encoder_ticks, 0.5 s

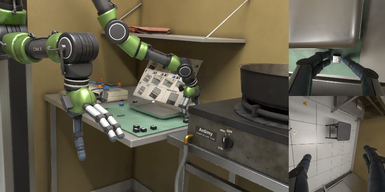R joints 35 -22 118 0 -100 0, 336 -398 148, 48 -34 -81, 66 -47 58, 126, tips 0 -75 146, 12 74 147, -12 74 147. L joints 14 22 49 -22 -41 -141, 596 370 27, -6 -6 -100, 77 64 -9, 29, tips 0 23 145, 12 -23 146, -12 -23 146. Torso joints 844. Base. Camera 498 -1076 423, -8 97 -21, 99 9 5
2446,1794,3391,2050,912,2051,126,0,-75,146,12,74,147,-12,74,147,2206,2301,2603,1795,1583,443,29,0,23,145,12,-23,146,-12,-23,146,844,0,0,2048

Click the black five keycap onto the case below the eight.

2445,1794,3391,2050,912,2052,126,0,-75,146,12,74,147,-12,74,147,2206,2303,2598,1793,1586,445,20,0,17,144,12,-18,146,-12,-18,146,843,0,0,2048
